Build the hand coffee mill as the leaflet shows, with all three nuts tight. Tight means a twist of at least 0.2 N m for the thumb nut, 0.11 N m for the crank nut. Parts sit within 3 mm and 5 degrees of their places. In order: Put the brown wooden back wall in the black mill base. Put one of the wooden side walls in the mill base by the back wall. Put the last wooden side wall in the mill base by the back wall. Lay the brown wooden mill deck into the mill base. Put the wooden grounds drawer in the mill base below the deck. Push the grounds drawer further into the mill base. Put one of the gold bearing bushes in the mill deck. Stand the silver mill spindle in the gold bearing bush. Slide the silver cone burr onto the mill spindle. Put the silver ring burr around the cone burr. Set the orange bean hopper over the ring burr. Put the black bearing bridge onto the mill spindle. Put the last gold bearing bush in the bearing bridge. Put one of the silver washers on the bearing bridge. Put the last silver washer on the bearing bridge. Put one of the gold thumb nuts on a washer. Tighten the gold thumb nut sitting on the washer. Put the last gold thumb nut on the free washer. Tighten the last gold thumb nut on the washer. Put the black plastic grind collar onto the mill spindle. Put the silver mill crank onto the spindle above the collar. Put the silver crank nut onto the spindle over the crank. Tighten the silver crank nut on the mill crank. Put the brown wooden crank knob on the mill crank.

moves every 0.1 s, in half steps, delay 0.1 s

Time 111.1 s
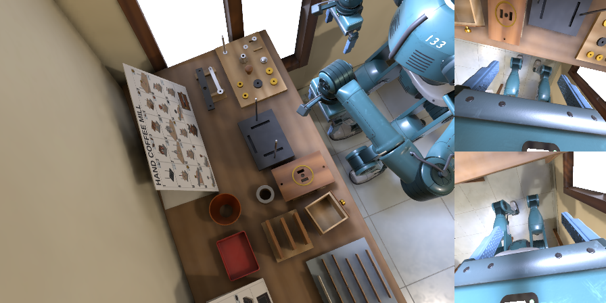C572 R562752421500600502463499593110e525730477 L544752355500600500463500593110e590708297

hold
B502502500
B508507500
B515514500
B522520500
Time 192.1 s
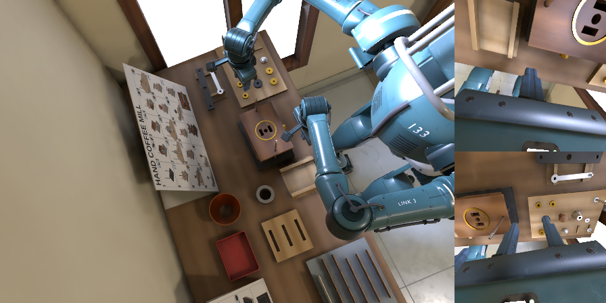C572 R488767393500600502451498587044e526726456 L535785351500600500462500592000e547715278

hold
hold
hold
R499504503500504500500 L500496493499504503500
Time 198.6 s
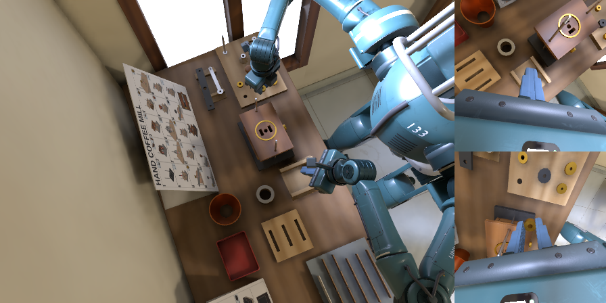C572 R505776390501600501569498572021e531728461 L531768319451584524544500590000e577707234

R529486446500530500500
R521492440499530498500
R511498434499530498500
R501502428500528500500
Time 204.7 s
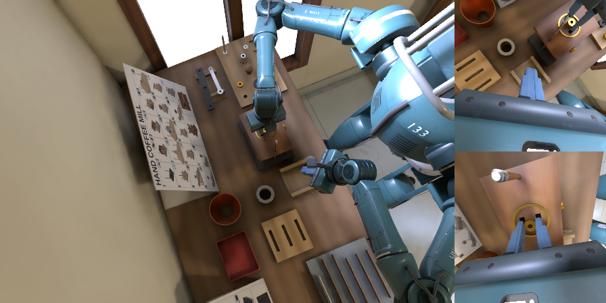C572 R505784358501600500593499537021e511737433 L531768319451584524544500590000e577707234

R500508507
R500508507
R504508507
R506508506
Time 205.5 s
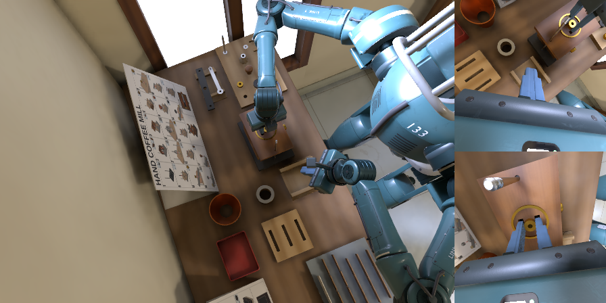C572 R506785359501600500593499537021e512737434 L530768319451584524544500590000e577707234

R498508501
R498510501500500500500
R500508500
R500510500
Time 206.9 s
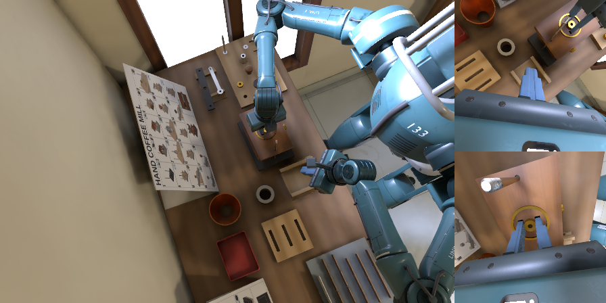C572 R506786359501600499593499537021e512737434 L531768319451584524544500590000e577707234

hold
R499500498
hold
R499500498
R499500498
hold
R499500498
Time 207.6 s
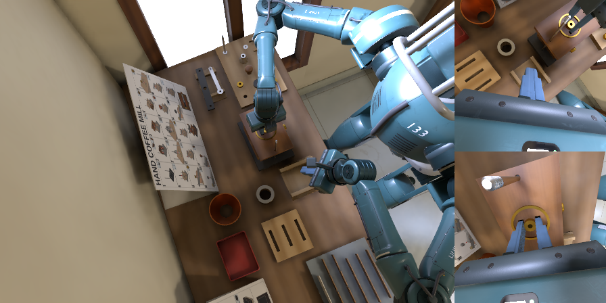C572 R506786359501600500593499537021e512737434 L531768319451584524544500590000e577707234

hold
hold
R500500500500500500515
R500500500500500500510
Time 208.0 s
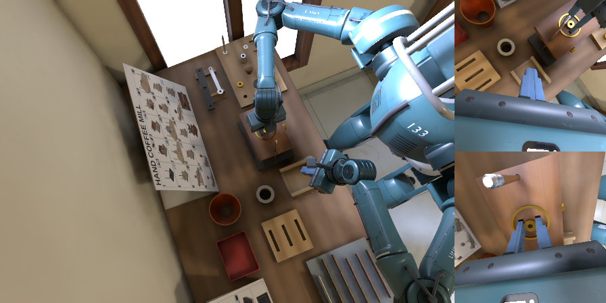C572 R505786359501600500593499537021e512737434 L531768319451584524544500590000e577707234

hold
hold
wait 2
R500494500
R500488500
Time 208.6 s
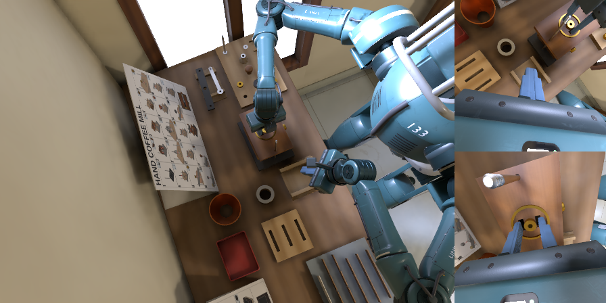C572 R505786359501600500593499537031e512737434 L531768319451584524544500590000e577707234

R501476502
R504468507
R514466529
R523466552
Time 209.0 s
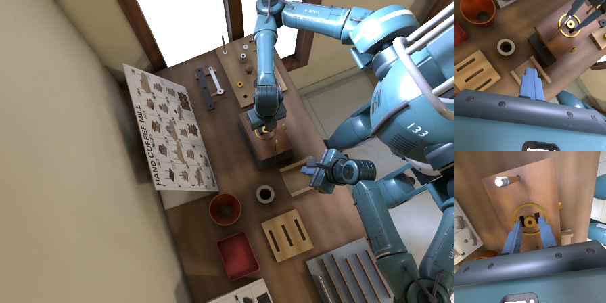C572 R506781359501600499593499537031e512736434 L531768319451584524544500590000e577707234

R526466566
R522470570
R502476577502500499500
R484482585504500500500
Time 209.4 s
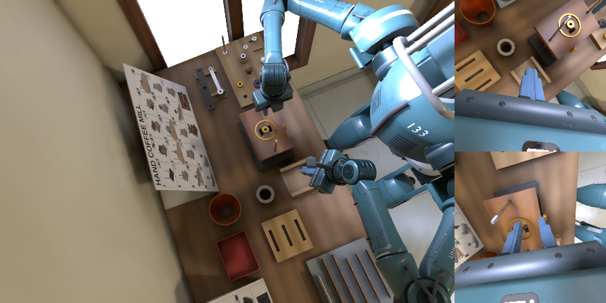C572 R511774373501600499593500537031e518731447 L531768319451584524544500590000e577707234

R472490588505500501500
R465494587505500501500
R461496589505500501500
R461496589505500501500
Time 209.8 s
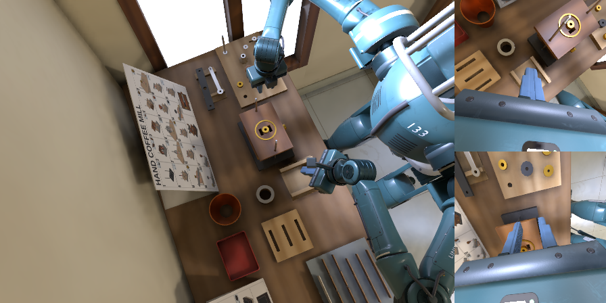C572 R505771391500600502593499537031e531727460 L531768319451584524544500590000e577707234

R457496587505500501500
R453498582505500501500
R451502579506500503500
R451502579
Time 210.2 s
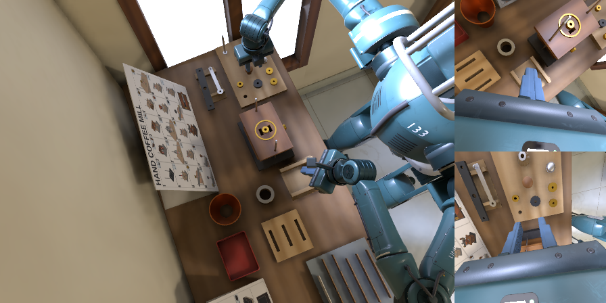C572 R496771410499600506593499537031e541725468 L531768319451584524544500590000e577707234

R448502578505500501500
R443502578506500503500
R441502575
R442502577504500502500
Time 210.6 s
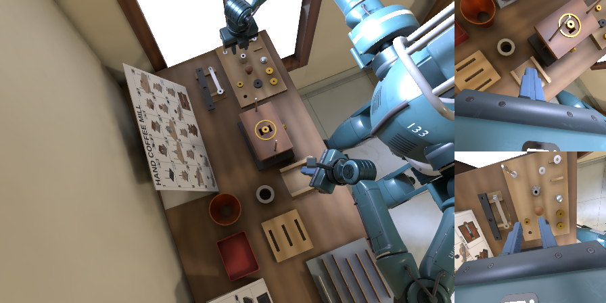C572 R484771427498600509593499537031e544724470 L531768319451584524544500590000e577707234

R450510565505500501500
R458518552
R472524532
R483528519
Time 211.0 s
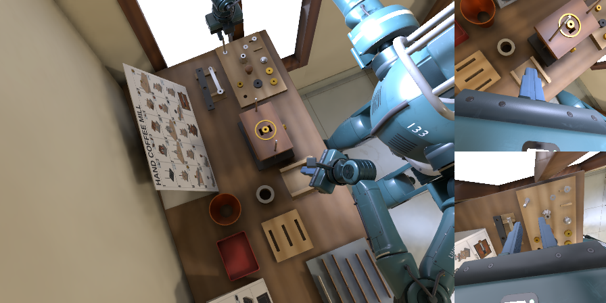C572 R473773442497599512593498537031e543725469 L531768319451584524544500590000e577707234

R492524509501500502500
R495514503
R497506502
hold
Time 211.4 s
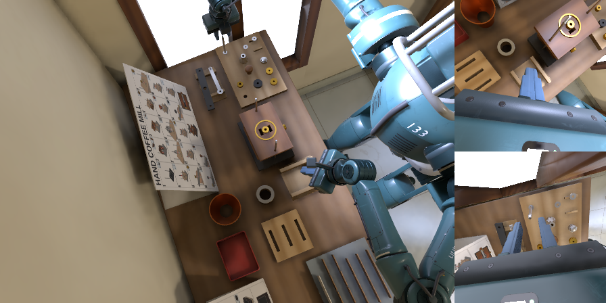C572 R471778445497599512593499537031e542725469 L531768319451584524544500590000e577707234

hold
hold
R500504500500500500503
R501508502500500500496
R502518503
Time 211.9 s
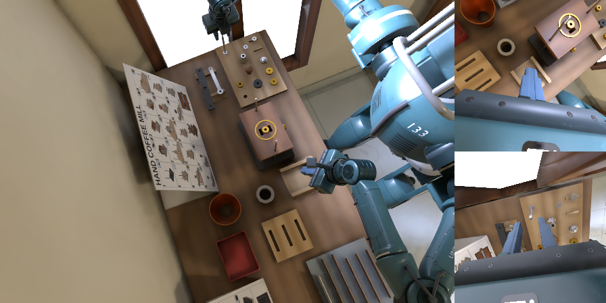C572 R471779445496599512593499537031e542725468 L531768319451584524544500590000e577707234

R500524504500500500492
R500530504
R501532506
R501532506
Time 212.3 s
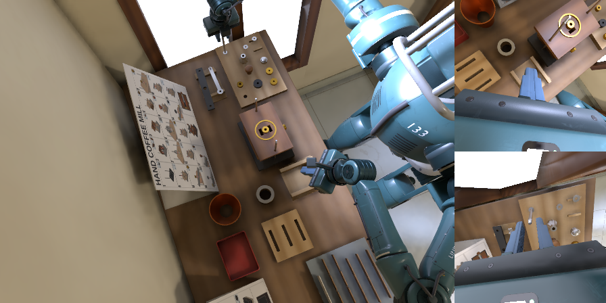C572 R471784446496599512593499537023e542726469 L531768319451584524544500590000e577707234

R500530507501500502497
R500522504
R501512502
R500506500
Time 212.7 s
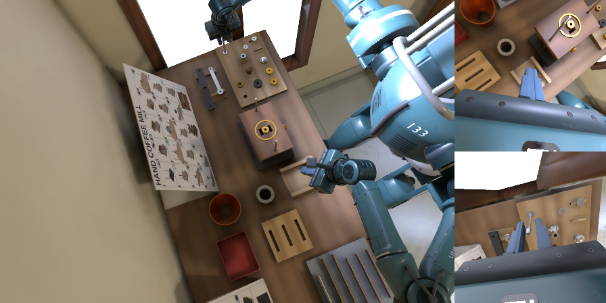C572 R471790447496599513593499537020e543726469 L531768319451584524544500590000e577707234

hold
hold
R500500500500500500480
hold
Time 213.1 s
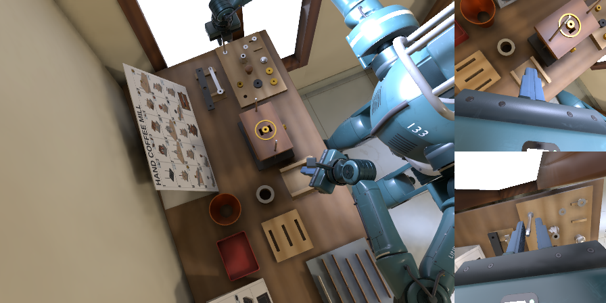C572 R471791447496599513593499537020e543727469 L531768319451584524544500590000e577707234

hold
hold
hold
hold
R502494499
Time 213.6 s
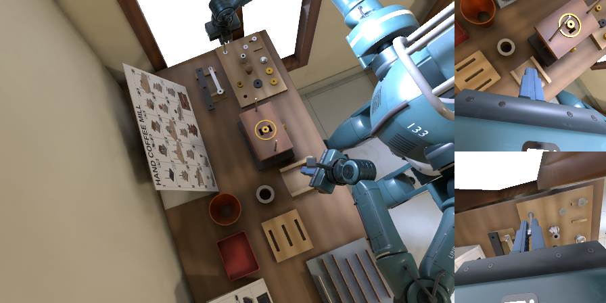C572 R471791447496599513593499537007e543727469 L531768319451584524544500590000e577707234

R502486499
R500476500
R502470499
R505460493
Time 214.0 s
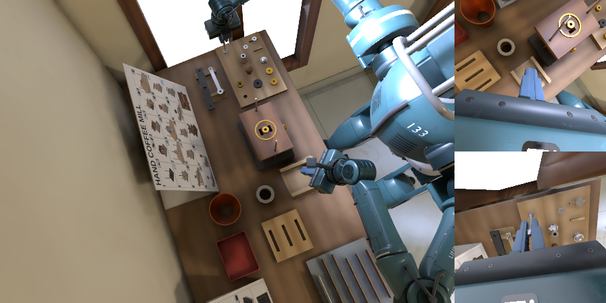C572 R471787447496599513593499537007e543726469 L530768319451584524544500590000e577707234

R512450484
R521442472501502497500
R527438459
R532438447
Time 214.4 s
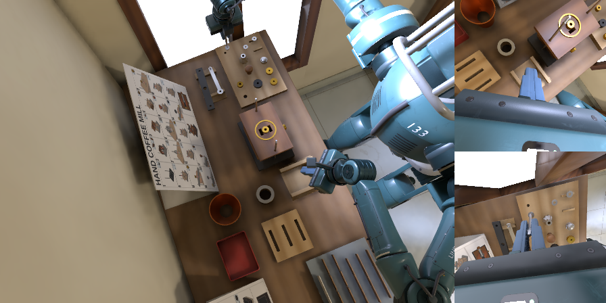C572 R474776442497599513593498536007e544725469 L531768319451584524544500590000e577707234

R533442442
R538456434
R544472429
R549480421e482496489 Le500502500
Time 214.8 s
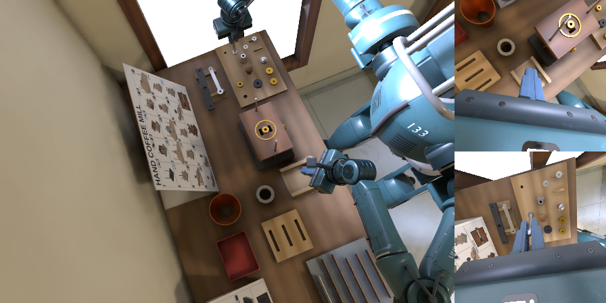C572 R483765429497599513593498536007e542724469 L531768319451584524544500590000e577707234

R552482417e476496486
R550482418e470500480
R552484417e463502475
R553482419
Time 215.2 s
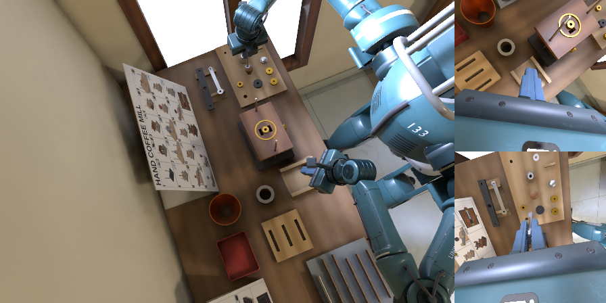C572 R494761411497599513593498536007e537724466 L530768319451584524544500590000e577707234

R552480422
R550484418
R546490411e443486445 Le502500499
R535492408e444468438
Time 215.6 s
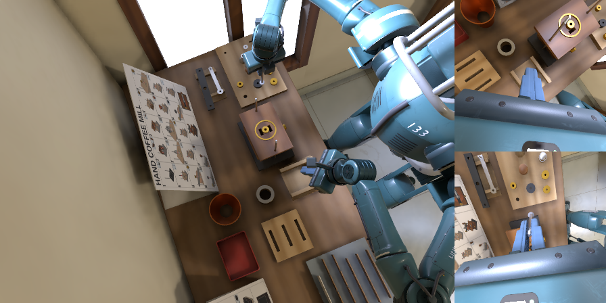C572 R505757393497599513593498536007e527725457 L531768319451584524544500590000e577707234

R525494410e448456433
R521500412e455450434
R516504415e462450430
R500504427e469466435
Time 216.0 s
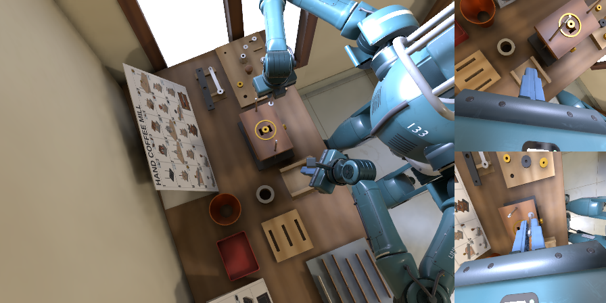C572 R511756374497599514593498536007e515716443 L530768319451584524544500590000e577707234

R486504439
R476506449
R475510457
R485516474
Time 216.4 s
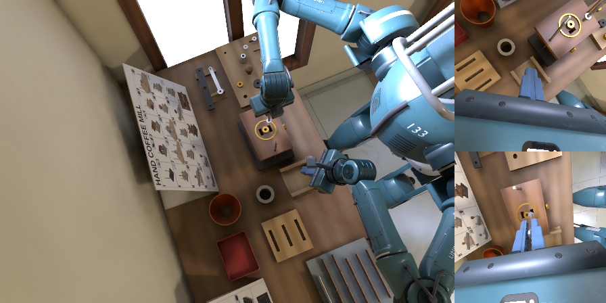C572 R507758361497599513593498536007e509711429 L531768319451584524544500590000e577707234

R495520491
R500516500
R498510501
R498506501
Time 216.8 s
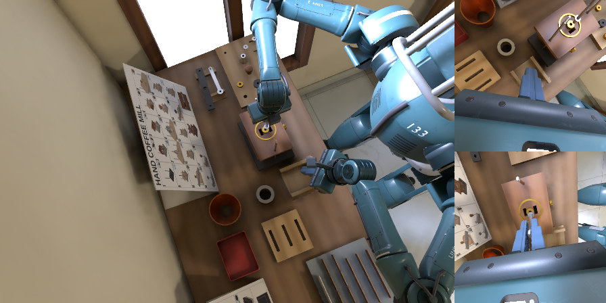C572 R506761359497599513593498536007e508713426 L531768320451584524544500590000e577707234

hold
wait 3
R500500500
R498502501
R497506499
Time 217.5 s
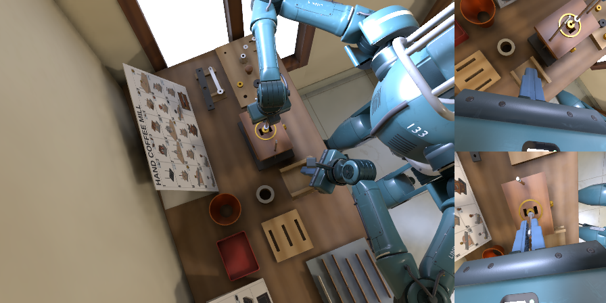C572 R506762359497599513593498536007e508713427 L531768319451584524544500590000e577707234

R499506498
R499506498
hold
R500502500
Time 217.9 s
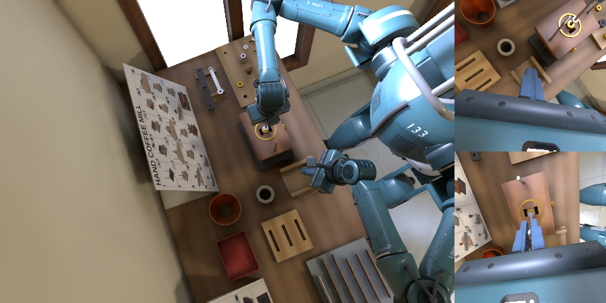C572 R506763359497599513593498536007e508714426 L531768319451584524544500590000e577707234

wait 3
R498500501
R498502501
hold
R501502502
R501504502
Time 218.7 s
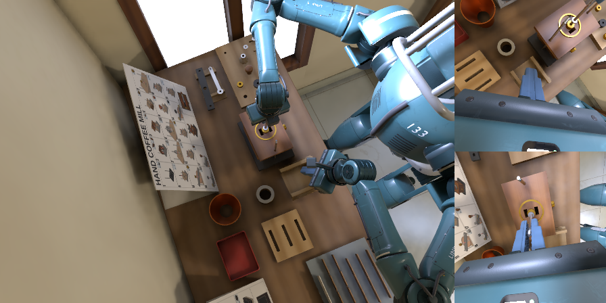C572 R505764359497599513593498536007e508714427 L531768319451584524544500590000e577707234

R499506503
R498506501
R500508500
R502508499
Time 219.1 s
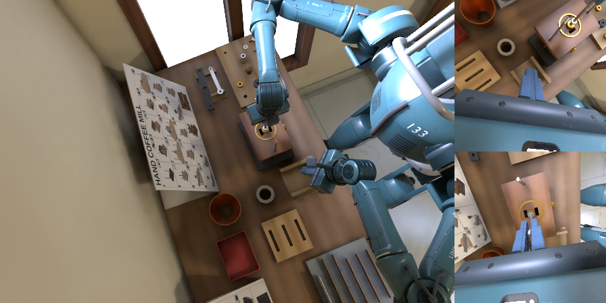C572 R505765359497599513593498536007e508715427 L531768319451584524544500590000e577707234

R502508499
R502508499
R500506500
R500506500
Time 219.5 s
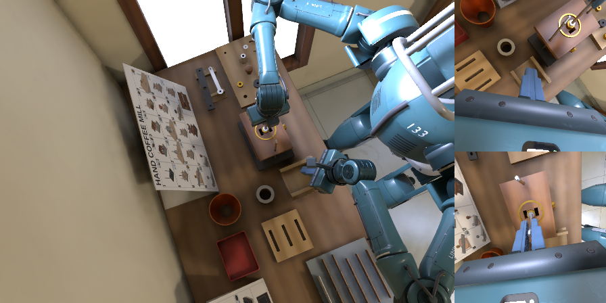C572 R506767359497599513593498536007e508716427 L531768319451584524544500590000e577707234

R500506500
R500506500
R500500500
hold
hold
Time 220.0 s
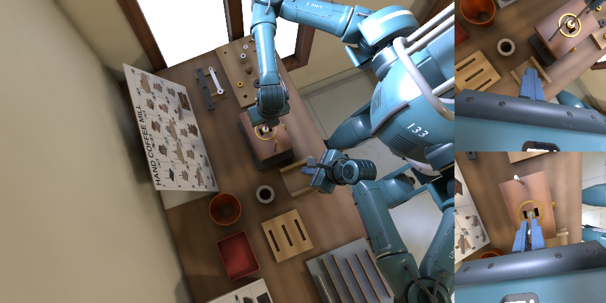C572 R506767359497599513593498536007e508716427 L531768319451584524544500590000e577707234

hold
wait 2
R500500500500500500522
hold
hold
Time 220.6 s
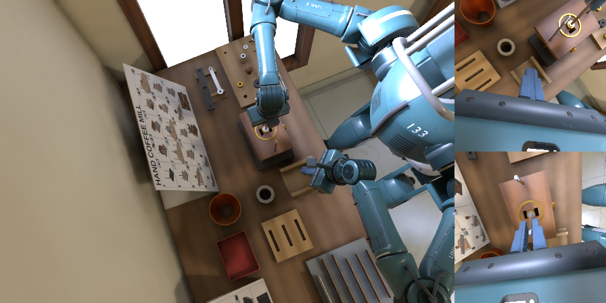C572 R506767359497599513593498536014e508716427 L531768319451584524544500590000e577707234

hold
hold
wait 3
R500494500
R500486500
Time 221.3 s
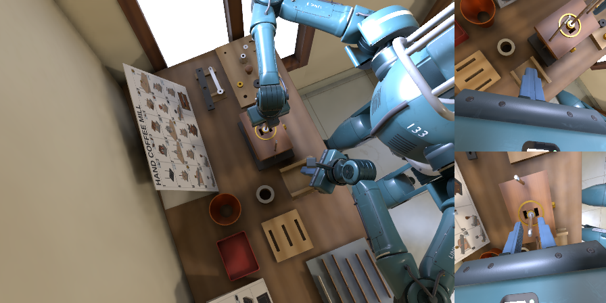C572 R506767359497599513593498536029e508716427 L531768319451584524544500590000e577707234

R500476500
R498466501
R495456512
R493452527e514470524
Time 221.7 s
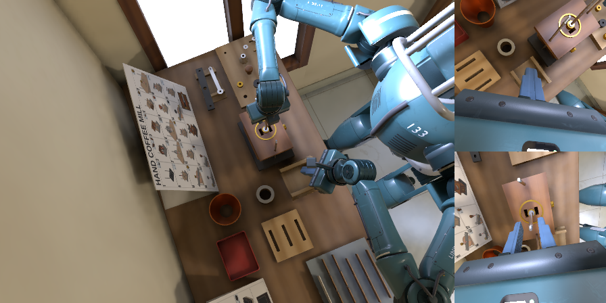C572 R505761359497599513593498536029e508714427 L531768319451584524544500590000e577707234

R489462550e525468543
R489480569503498501500e530484561
R489502585504498502500
R487518595504500502500
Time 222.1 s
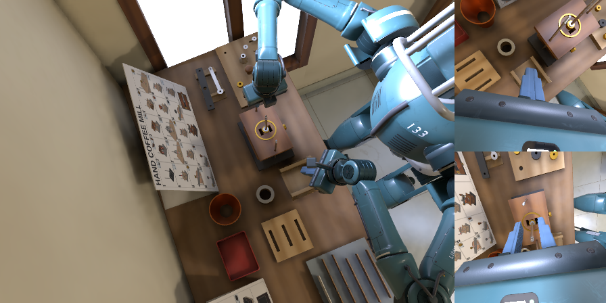C572 R503754371496599514593498537029e513709436 L530768319451584524544500590000e577707234

R488522599505500501500
R488520599505500501500
R485526591505500501500
R481536584505500501504
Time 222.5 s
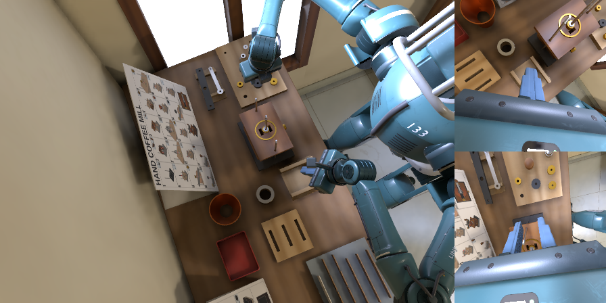C572 R500759393495598517593499537029e524714453 L531768319451584524544500590000e577707234

R478544582505500501500
R478550582
R479550584504500502500
R479548584504500502500
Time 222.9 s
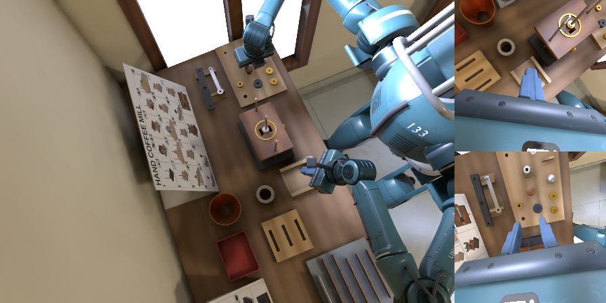C572 R495769411494598520593498537033e535720464 L531768319451584524544500590000e577707234

R476548583505500501500
R475548581505500501500
R477550573504500502500
R481552559504500502500
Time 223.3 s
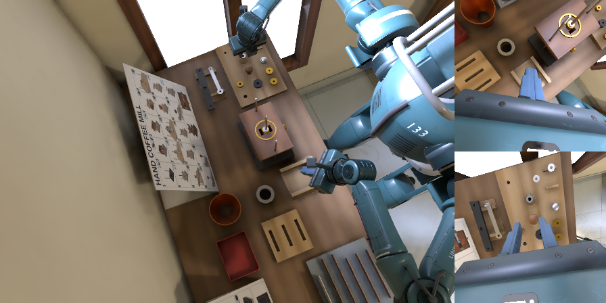C572 R490780429493597523593498537033e545723470 L530768319451584524544500590000e577707234

R489550536
R496546516
R496542509
R495540507
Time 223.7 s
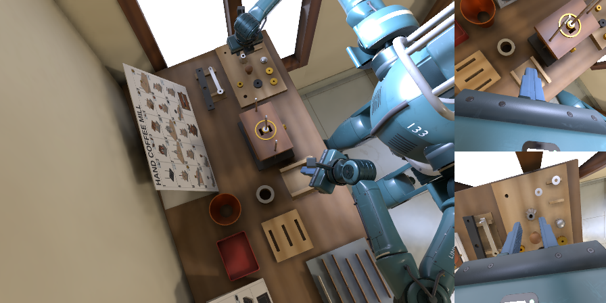C572 R488791436492597524593498537033e548724472 L531768319451584524544500590000e577707234

R496530505
R499518503
R501508502
hold
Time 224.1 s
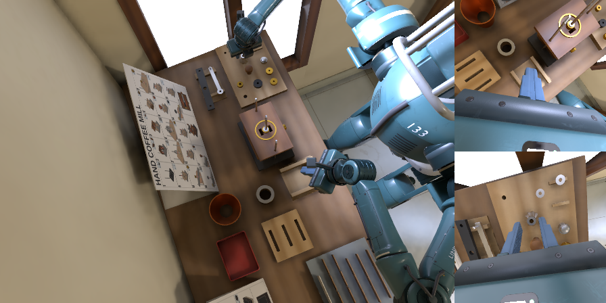C572 R488797437492597524593498537033e547724471 L531768319451584524544500590000e577707234

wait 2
R502502499500500500503
R502506499
R501512502
R501516502498500501493
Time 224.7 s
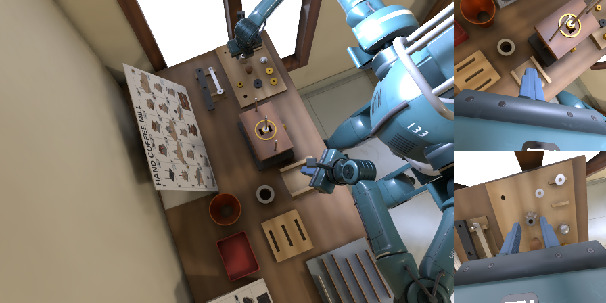C572 R488797437492597524593498537036e547724471 L531768319451584524544500590000e577707234

R503518501
R503516501
R500512500
R500508500
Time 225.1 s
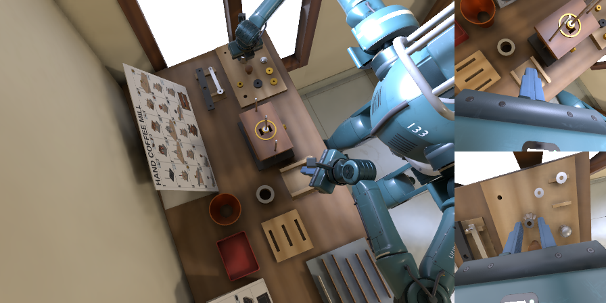C572 R488801438492597524593499537029e547725471 L531768319451584524544500590000e577707234

hold
hold
R498500501500500500479
hold
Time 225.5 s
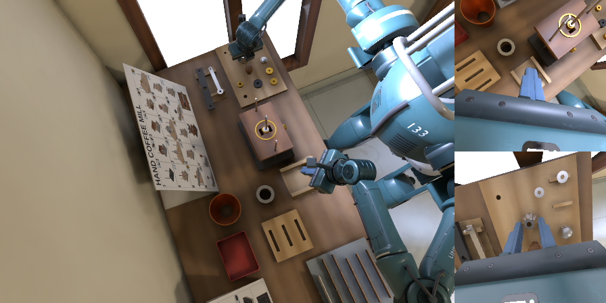C572 R488802438492597524593499537029e547725471 L531768319451584524544500590000e577707234

R500500500
hold
hold
hold
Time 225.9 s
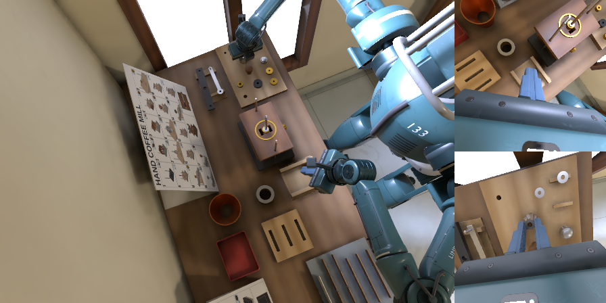C572 R488802438492597524593499537017e547725471 L531768319451584524544500590000e577707234

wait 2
R500492500
R501482502
R500468500
R499456498
R500448493
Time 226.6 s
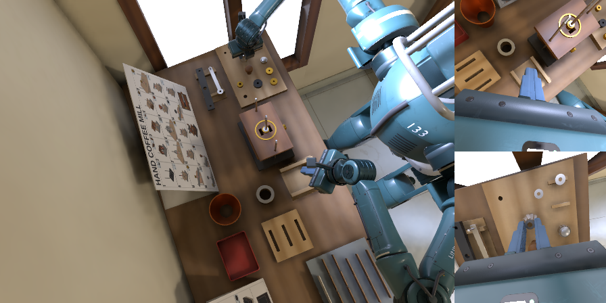C572 R488798438492597524593499537017e548724472 L531768319451584524544500590000e577707234

R503442482
R509436463
R515430445
R514426436
